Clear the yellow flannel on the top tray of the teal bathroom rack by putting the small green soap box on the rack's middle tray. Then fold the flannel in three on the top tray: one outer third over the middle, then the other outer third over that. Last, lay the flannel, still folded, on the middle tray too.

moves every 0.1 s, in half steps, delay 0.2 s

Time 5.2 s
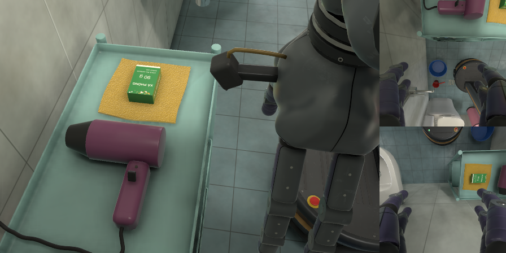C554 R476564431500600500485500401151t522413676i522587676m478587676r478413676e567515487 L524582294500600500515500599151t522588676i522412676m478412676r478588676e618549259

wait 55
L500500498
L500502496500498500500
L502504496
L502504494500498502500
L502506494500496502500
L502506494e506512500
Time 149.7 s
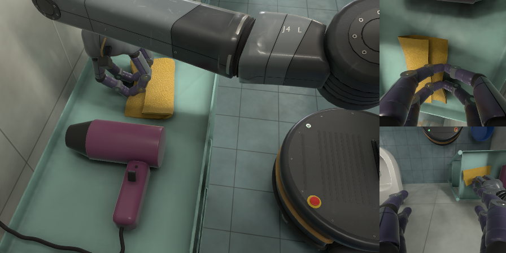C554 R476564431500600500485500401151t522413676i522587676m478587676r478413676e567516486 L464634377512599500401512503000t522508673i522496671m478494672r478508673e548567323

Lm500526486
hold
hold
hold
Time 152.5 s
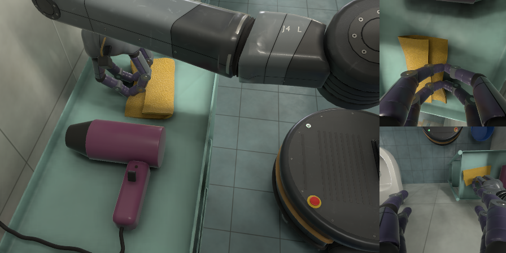C554 R476564431500600500485500401151t522413676i522587676m478587676r478413676e567516486 L464634377512599500401512503000t522508673i522496671m478494673r478508673e548567323

hold
hold
hold
hold
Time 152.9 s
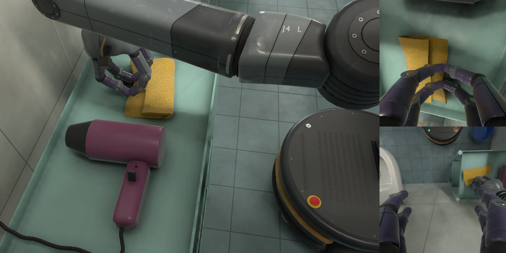C554 R476564431500600500485500401151t522413676i522587676m478587676r478413676e567516486 L464634377512599500401512503000t522508673i522496671m478494673r478508673e548567323

hold
hold
hold
hold
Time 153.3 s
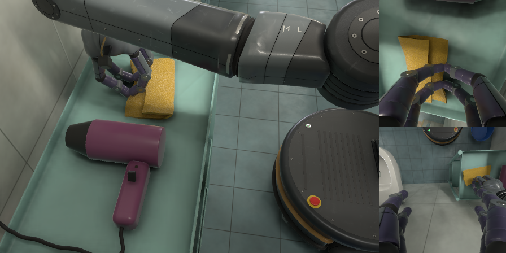C554 R476564431500600500485500401151t522413676i522587676m478587676r478413676e567516486 L464634377512599500401512503000t522508673i522496671m478494673r478508673e548567323

hold
hold
hold
hold
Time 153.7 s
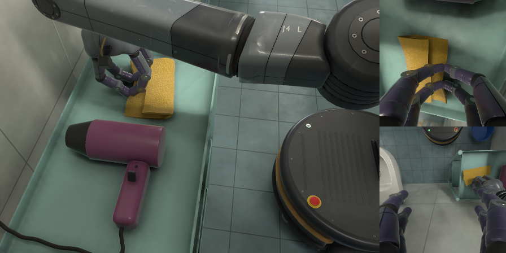C554 R476564431500600500485500401151t522413676i522587676m478587676r478413676e567516486 L464634377512599500401512503000t522508673i522496671m478494673r478508673e548567323

hold
hold
hold
hold
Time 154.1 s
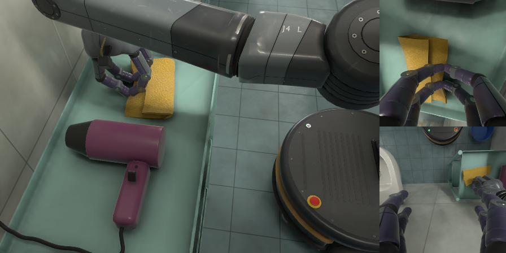C554 R476564431500600500485500401151t522413676i522587676m478587676r478413676e567516486 L464634377512599500401512503000t522508673i522496671m478494673r478508673e548567323

hold
hold
hold
hold
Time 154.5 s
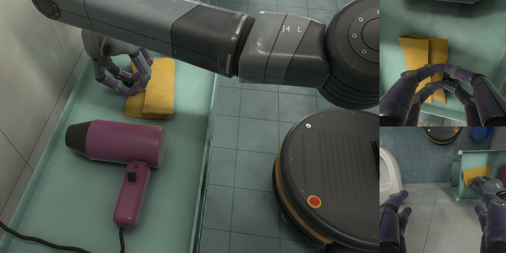C554 R476564431500600500485500401151t522413676i522587676m478587676r478413676e567516486 L464634377512599500401512503000t522508673i522496671m478494673r478508673e548567323

hold
hold
hold
hold
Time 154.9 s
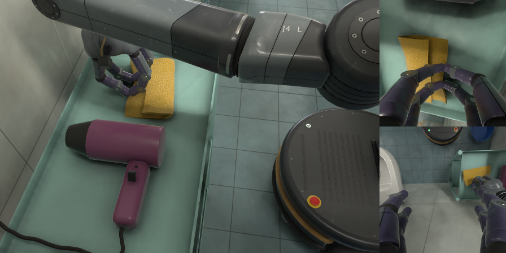C554 R476564431500600500485500401151t522413676i522587676m478587676r478413676e567516486 L464634377512599500401512503000t522508673i522496671m478494673r478508673e548567323

hold
hold
hold
hold
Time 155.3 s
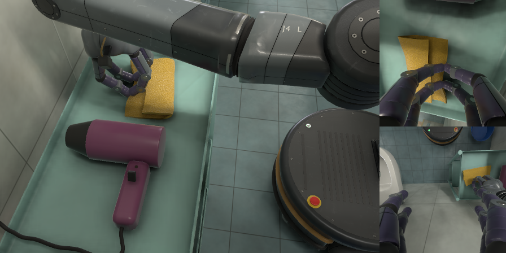C554 R476564431500600500485500401151t522413676i522587676m478587676r478413676e567516486 L464634377512599500401512503000t522508673i522496671m478494673r478508673e548567323

hold
hold
hold
hold
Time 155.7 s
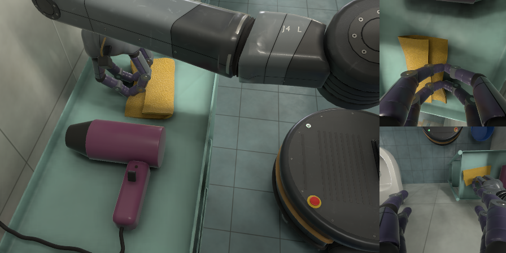C554 R476564431500600500485500401151t522413676i522587676m478587676r478413676e567516486 L464634377512599500401512503000t522508673i522496671m478494673r478508673e548567323

hold
hold
hold
hold
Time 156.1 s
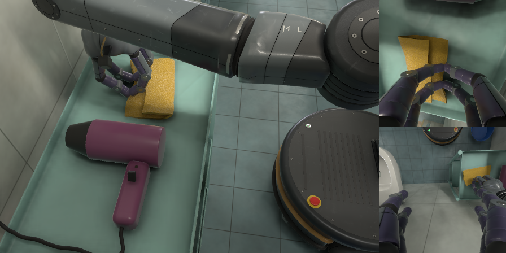C554 R476564431500600500485500401151t522413676i522587676m478587676r478413676e567516486 L464634377512599500401512503000t522508673i522496671m478494673r478508673e548567323

hold
hold
hold
hold
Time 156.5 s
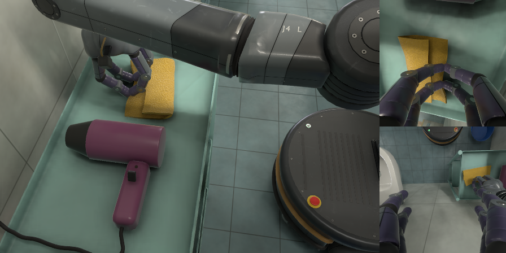C554 R476564431500600500485500401151t522413676i522587676m478587676r478413676e567516486 L464634377512599500401512503000t522508673i522496671m478494673r478508673e548567323

hold
hold
hold
hold
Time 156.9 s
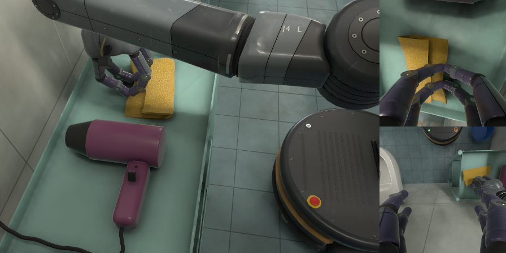C554 R476564431500600500485500401151t522413676i522587676m478587676r478413676e567516486 L464634377512599500401512503000t522508673i522496671m478494673r478508673e548567323

hold
hold
hold
hold
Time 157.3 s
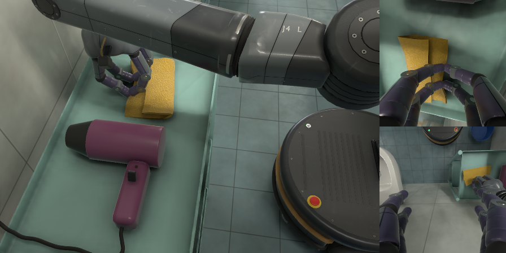C554 R476564431500600500485500401151t522413676i522587676m478587676r478413676e567516486 L464634377512599500401512503000t522508673i522496671m478494673r478508673e548567323

hold
hold
hold
hold
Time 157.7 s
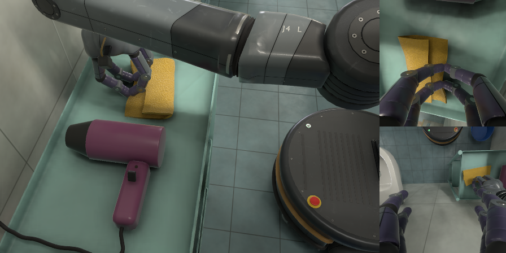C554 R476564431500600500485500401151t522413676i522587676m478587676r478413676e567516486 L464634377512599500401512503000t522508673i522496671m478494673r478508673e548567323

hold
hold
hold
hold
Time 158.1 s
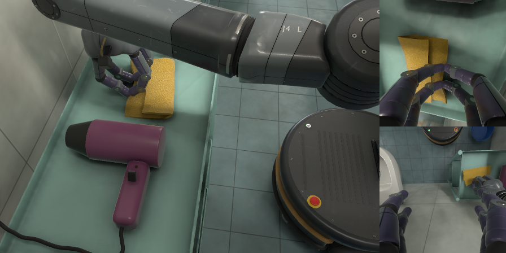C554 R476564431500600500485500401151t522413676i522587676m478587676r478413676e567516486 L464634377512599500401512503000t522508673i522496671m478494673r478508673e548567323

hold
hold
hold
hold
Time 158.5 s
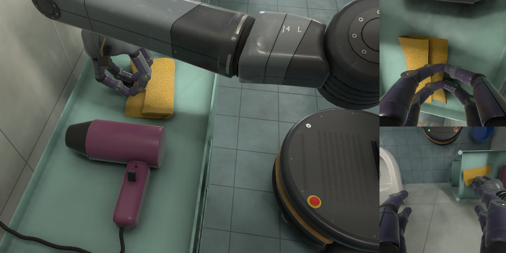C554 R476564431500600500485500401151t522413676i522587676m478587676r478413676e567516486 L464634377512599500401512503000t522508673i522496671m478494673r478508673e548567323

hold
hold
hold
hold
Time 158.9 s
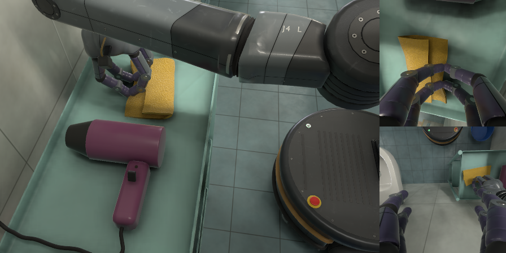C554 R476564431500600500485500401151t522413676i522587676m478587676r478413676e567516486 L464634377512599500401512503000t522508673i522496671m478494673r478508673e548567323

hold
hold
hold
hold
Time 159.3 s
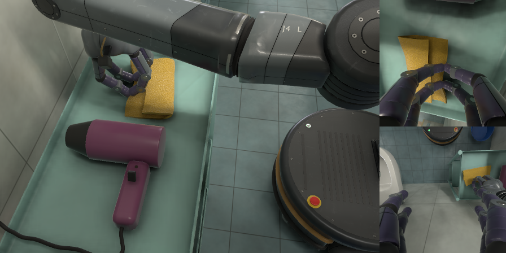C554 R476564431500600500485500401151t522413676i522587676m478587676r478413676e567516486 L464634377512599500401512503000t522508673i522496671m478494673r478508673e548567323

hold
hold
hold
hold
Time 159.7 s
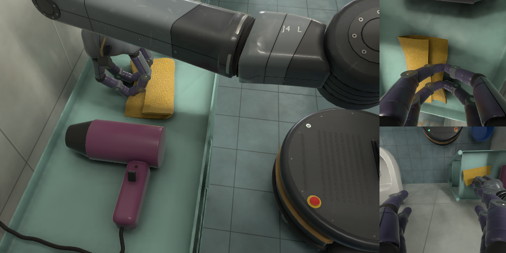C554 R476564431500600500485500401151t522413676i522587676m478587676r478413676e567516486 L464634377512599500401512503000t522508673i522496671m478494673r478508673e548567323

hold
hold
hold
hold
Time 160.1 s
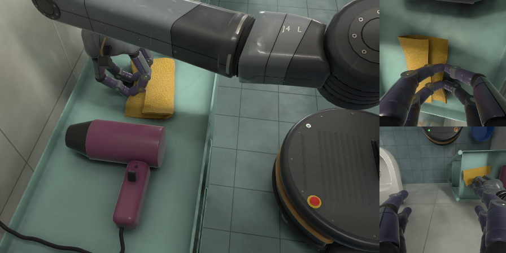C554 R476564431500600500485500401151t522413676i522587676m478587676r478413676e567516486 L464634377512599500401512503000t522508673i522496671m478494673r478508673e548567323

hold
hold
hold
hold
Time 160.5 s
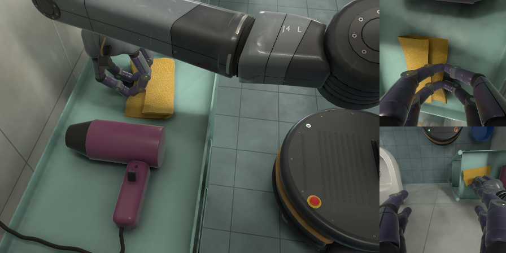C554 R476564431500600500485500401151t522413676i522587676m478587676r478413676e567516486 L464634377512599500401512503000t522508673i522496671m478494673r478508673e548567323

hold
hold
hold
hold
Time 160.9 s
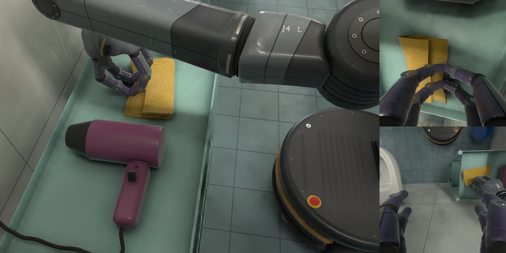C554 R476564431500600500485500401151t522413676i522587676m478587676r478413676e567516486 L464634377512599500401512503000t522508673i522496671m478494673r478508673e548567323

hold
hold
hold
hold
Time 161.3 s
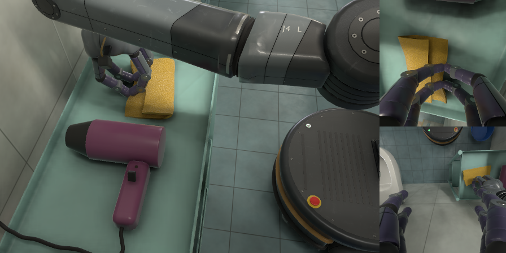C554 R476564431500600500485500401151t522413676i522587676m478587676r478413676e567516486 L464634377512599500401512503000t522508673i522496671m478494673r478508673e548567323

hold
hold
hold
hold
